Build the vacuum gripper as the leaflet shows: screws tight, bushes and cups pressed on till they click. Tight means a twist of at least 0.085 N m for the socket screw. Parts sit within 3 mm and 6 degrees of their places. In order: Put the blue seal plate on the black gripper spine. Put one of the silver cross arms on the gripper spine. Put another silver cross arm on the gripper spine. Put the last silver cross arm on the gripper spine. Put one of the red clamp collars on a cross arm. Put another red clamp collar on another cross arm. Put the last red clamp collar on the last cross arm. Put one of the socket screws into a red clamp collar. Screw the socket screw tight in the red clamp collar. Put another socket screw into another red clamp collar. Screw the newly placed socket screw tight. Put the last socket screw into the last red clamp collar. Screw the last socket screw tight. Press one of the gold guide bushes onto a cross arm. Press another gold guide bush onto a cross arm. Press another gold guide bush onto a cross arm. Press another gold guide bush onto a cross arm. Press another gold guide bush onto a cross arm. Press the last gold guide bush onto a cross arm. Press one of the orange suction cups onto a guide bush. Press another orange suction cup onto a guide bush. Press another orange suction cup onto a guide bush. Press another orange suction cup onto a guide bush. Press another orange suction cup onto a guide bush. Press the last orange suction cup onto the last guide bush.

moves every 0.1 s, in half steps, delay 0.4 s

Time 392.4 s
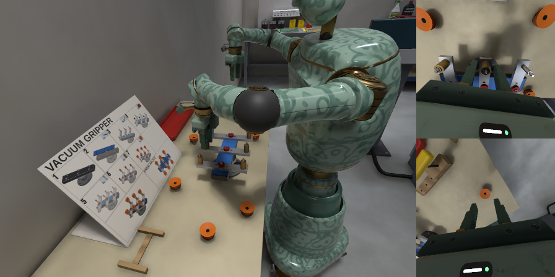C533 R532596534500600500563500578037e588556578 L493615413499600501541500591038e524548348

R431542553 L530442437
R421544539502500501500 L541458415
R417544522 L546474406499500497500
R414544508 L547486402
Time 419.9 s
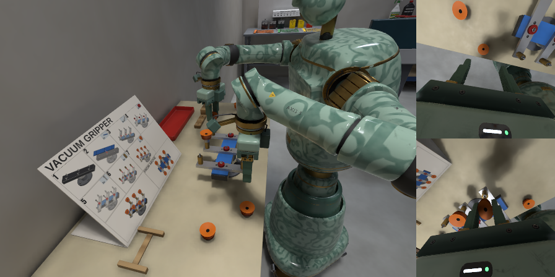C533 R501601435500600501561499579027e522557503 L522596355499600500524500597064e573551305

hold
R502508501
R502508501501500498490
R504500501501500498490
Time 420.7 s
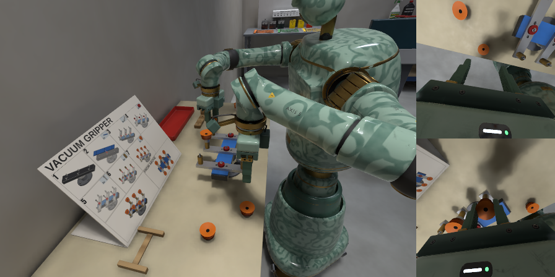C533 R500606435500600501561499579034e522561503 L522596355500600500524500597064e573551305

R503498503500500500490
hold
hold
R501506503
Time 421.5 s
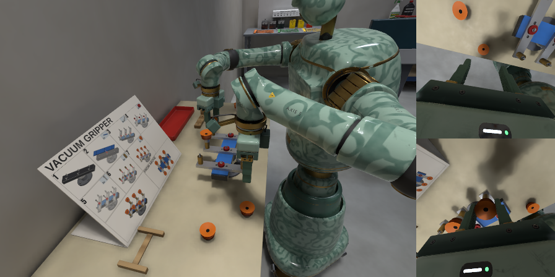C533 R500606435499600501561500579040e522561503 L522596355499600500524500597064e573551305

L500500500
hold
hold
R503512503
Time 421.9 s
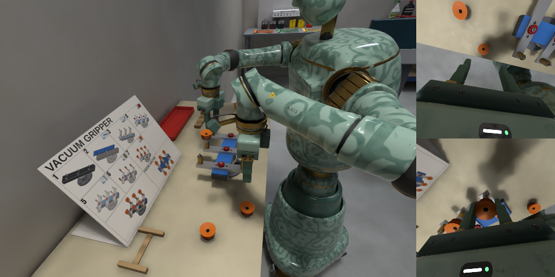C533 R500607435499600500561501579040e522562504 L522596355499600500524500597064e573551305

R503506503
R503500503
R503494503
hold
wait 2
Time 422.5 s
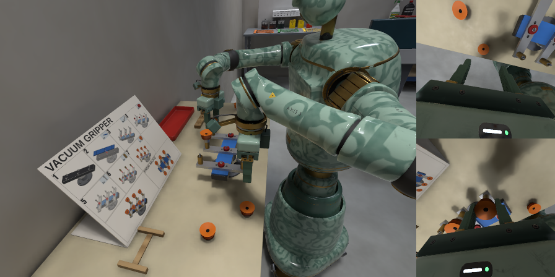C533 R500607435499600500561501579040e522562504 L522596355499600500524500597064e573551305

R503494503505500498523
hold
hold
hold
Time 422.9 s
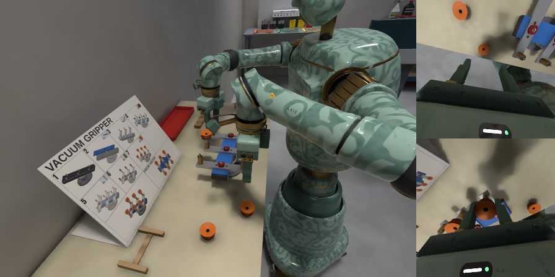C533 R500607435499600499561501579041e522562504 L522596355499600500524500597064e573551305

R500488500 L493506495
R502466501500500500500 L480516486
R505448510 L462528475
R511440528 L445540464
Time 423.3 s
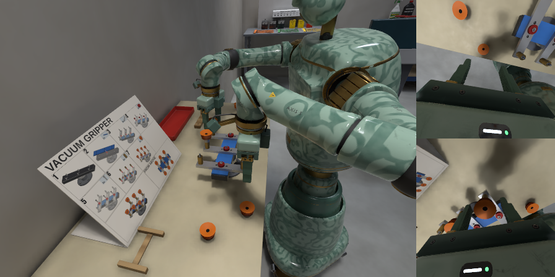C533 R500606435500600501561499579064e522561503 L522596355499600500524500597064e573551305

R518448554 L434548460
R525464580 L431552457
R532480597 L433550458e469498510
R535488601 L435548458
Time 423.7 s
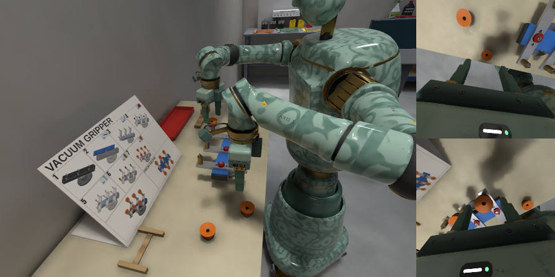C533 R501598437500600501561499579064e522557504 L515601350500600500524500597064e572552306

R537494601499500497500 L443542464499500504500
R534498603e541512597 L459532474
R536502603 L476516485
R536504603 L490504492
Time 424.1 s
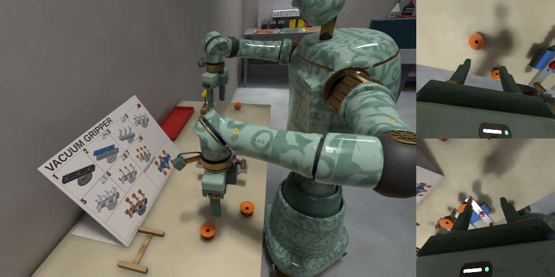C533 R506591455499600501561500579064e525552520 L501612341501600500524500597064e565552308

R536506603
R534506603
R534508603
R535508601
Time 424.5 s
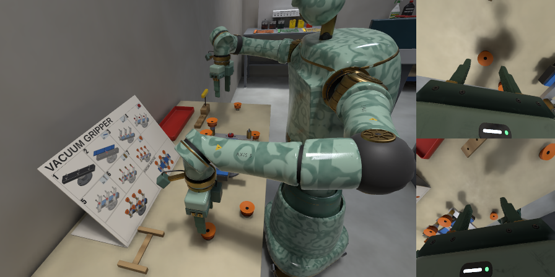C533 R514591478499600500561500579064e534554542 L493618336500600500524500597064e559553310

R535510601501500498500
R534510603
R534510603
R535510601500500500500
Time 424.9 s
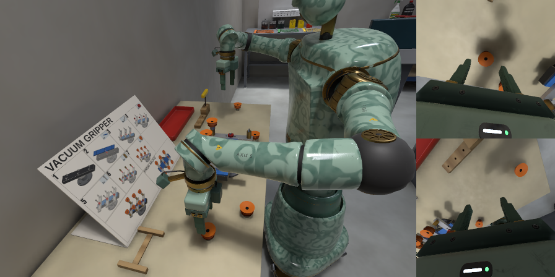C533 R521592500500600500561500579064e550555561 L493618336500600500524500597064e560553310

R530510586
R523508564
R513506539
hold
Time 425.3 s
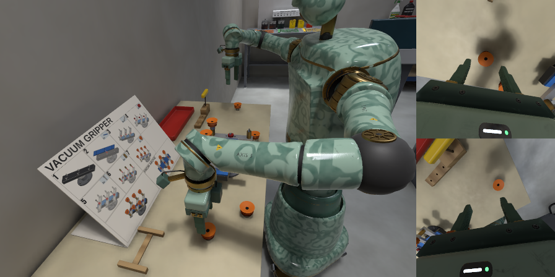C533 R528594522500600500561500579064e572556574 L493618336500600500524500597064e560553310

R501500503
hold
R502500501
L502512501
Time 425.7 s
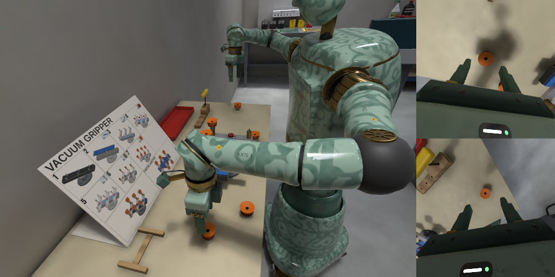C533 R532596534500600499561501579064e588557578 L493618336500600500524500597064e560553310

L504538501
L504558501
L504566501
L503558499
L503542499
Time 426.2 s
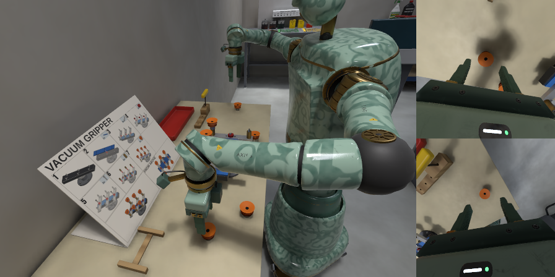C533 R532596535500600500561500579064e588557578 L493619336500600500524500597064e559553310

L502522501
L500508500
hold
hold
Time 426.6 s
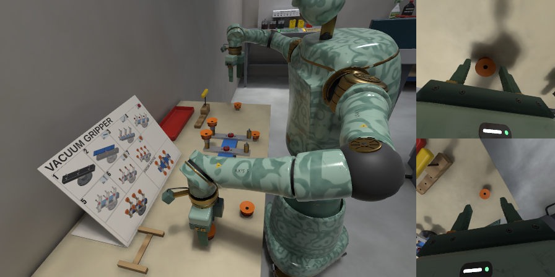C533 R532596535500600500561500579064e588557578 L493633336500600500524500597064e558557311

hold
L502498501500500500460
L502498501500500500460
L500500500500500500460
L500500500500500500490
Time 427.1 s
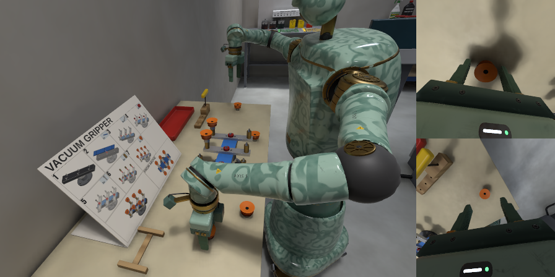C533 R532596535500600500561500579064e588557578 L493636336500600500524500597064e557558311

L500490500500500500490
L502470501500500500490
L502442507500498500490
L499420519500498500490e504468500
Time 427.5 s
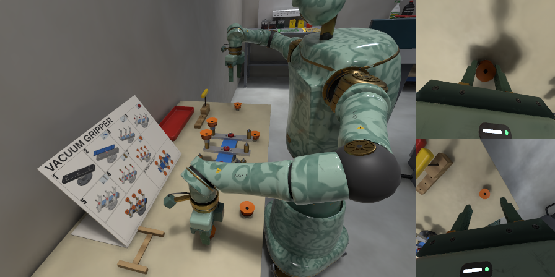C533 R532596535500600500561500579064e588557578 L493636336500600500524500597034e557558311

L495414535500498500490
L495418552500498500490
L494428566501498498490
L492438578501498498500
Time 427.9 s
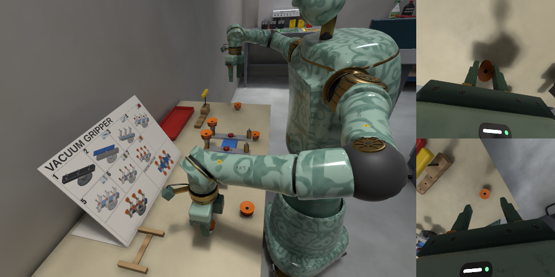C533 R532596535500600500561500579064e588557578 L493627337500600500523500597029e559556311

L491448586500498500500
L491456591500498500500
L491464591501498498500
L489470592501496498500
